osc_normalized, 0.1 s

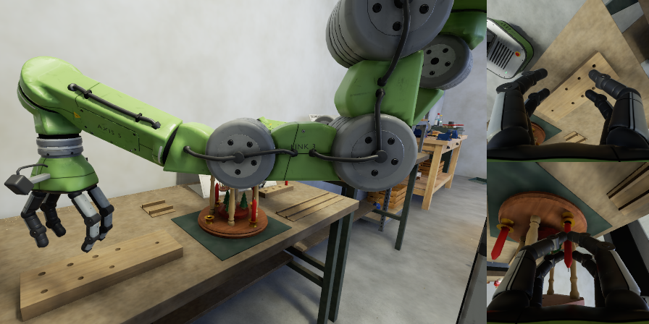R 547 -80 871, -37 44 -82, -77 -63 1, 0, tips 18 -7 146, 18 6 146, -18 13 147, -18 -13 147. L 431 505 920, 0 -1 -100, 74 68 0, 63, tips 19 39 146, 18 -39 147, -18 -39 147, -18 38 146. Base. Camera -56 556 1160, 71 -67 -22, -68 -73 5

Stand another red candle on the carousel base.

[0.000, 0.000, -0.013, 0.000, 0.000, 0.000, 1.00, 0.000, 0.000, 0.000, 0.000, 0.000, 0.000, 0.000, 0.000, 0.000, 0.000, 0.000, 0.000, 0.000, 0.000, 0.000, 0.000, 0.000, 0.000, 0.01, 0.000, 0.000, 0.000, 0.000, 0.000, 0.000, 0.000, 0.000, 0.000, 0.000, 0.000, 0.000, 0.000, 0.000, 0.000]
